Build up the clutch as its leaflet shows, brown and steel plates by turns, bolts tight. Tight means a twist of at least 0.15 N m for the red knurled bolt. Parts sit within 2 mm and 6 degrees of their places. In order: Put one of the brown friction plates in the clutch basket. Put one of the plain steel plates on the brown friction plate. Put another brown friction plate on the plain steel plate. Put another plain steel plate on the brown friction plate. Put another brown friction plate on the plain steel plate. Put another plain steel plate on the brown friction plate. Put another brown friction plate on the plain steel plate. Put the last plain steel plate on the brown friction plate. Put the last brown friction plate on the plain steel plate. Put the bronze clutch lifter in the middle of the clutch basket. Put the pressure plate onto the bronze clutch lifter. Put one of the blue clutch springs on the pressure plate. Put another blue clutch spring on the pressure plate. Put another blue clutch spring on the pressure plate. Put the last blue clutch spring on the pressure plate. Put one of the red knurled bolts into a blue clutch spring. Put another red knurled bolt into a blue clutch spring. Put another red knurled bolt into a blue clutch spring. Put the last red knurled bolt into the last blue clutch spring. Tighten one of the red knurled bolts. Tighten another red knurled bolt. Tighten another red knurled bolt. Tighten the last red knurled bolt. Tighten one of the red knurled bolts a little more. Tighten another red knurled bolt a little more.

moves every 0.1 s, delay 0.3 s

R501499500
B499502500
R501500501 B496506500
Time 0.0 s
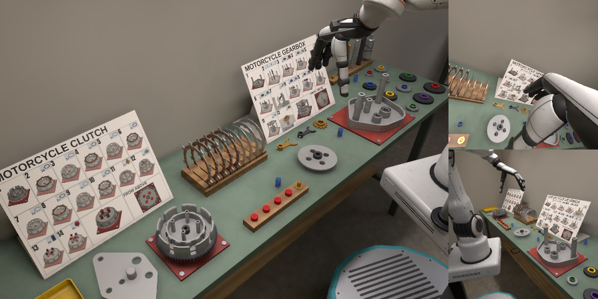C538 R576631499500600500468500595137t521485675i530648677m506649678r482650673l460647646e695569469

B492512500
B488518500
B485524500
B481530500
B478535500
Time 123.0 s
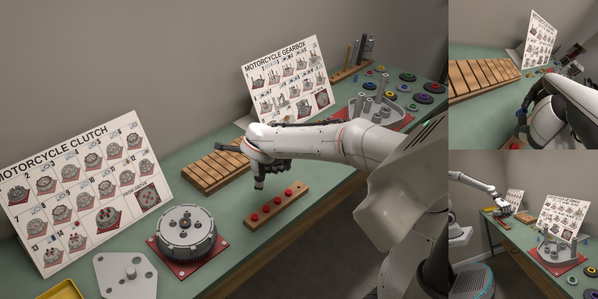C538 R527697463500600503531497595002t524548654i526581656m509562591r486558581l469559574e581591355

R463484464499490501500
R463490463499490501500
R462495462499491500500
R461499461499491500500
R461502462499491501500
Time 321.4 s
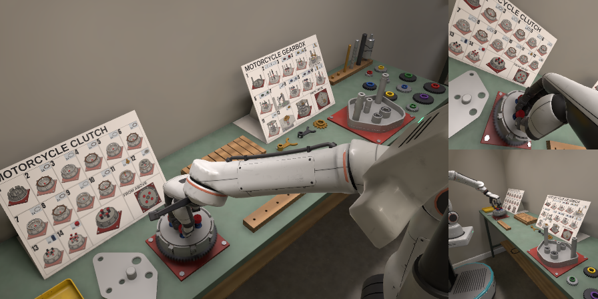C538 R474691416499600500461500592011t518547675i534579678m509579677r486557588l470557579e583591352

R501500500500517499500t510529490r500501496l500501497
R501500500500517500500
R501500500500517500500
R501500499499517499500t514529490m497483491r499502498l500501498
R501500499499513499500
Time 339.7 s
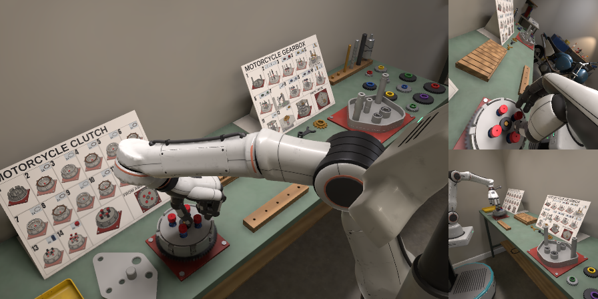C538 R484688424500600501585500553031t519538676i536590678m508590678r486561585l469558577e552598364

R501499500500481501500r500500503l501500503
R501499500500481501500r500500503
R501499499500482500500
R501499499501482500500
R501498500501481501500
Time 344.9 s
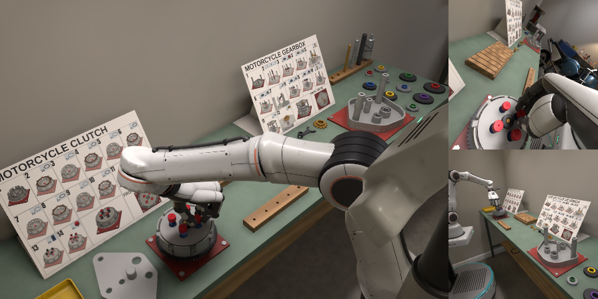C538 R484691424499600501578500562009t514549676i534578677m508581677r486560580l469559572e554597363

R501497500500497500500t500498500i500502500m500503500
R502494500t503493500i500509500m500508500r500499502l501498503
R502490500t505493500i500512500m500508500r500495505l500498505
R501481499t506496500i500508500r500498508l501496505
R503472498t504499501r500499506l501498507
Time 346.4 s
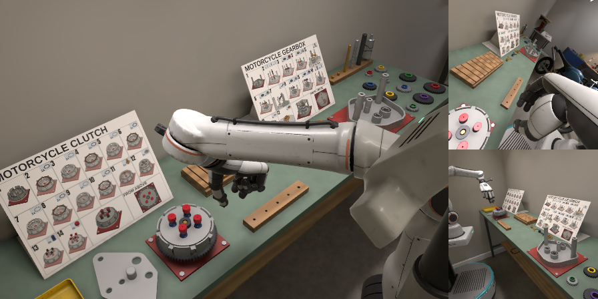C538 R509664418497600501572501569030t521541677i534592678m508592677r486557594l470556584e585591351

R508497499
hold
hold
hold
hold
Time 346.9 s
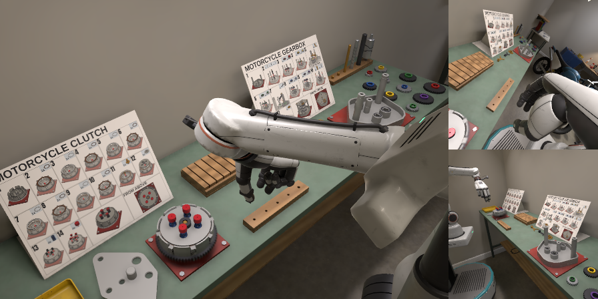C538 R522658415498600501572501569030t521541677i534592678m508592677r486557594l470556585e597592346

hold
R501500501
hold
hold
hold
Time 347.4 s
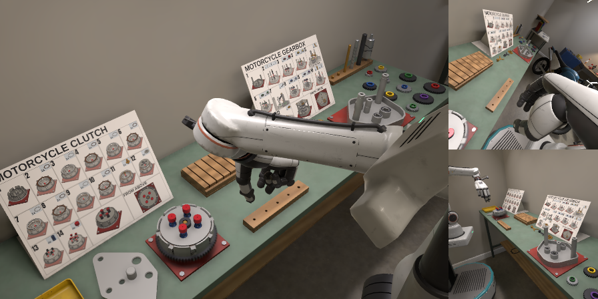C538 R522659415499600501572500569030t521541677i534592678m508592677r486557594l470556585e596592346

hold
hold
hold
hold
hold
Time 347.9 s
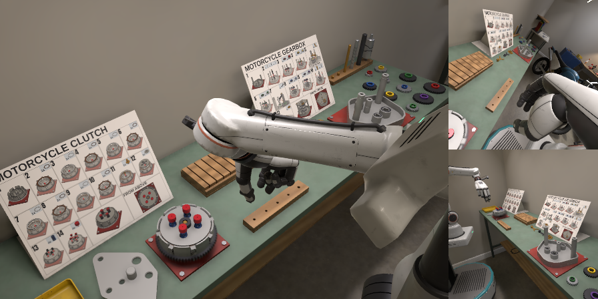C538 R522659416499600501572500569030t521541677i534592678m508592677r486557594l470556585e596592346

done
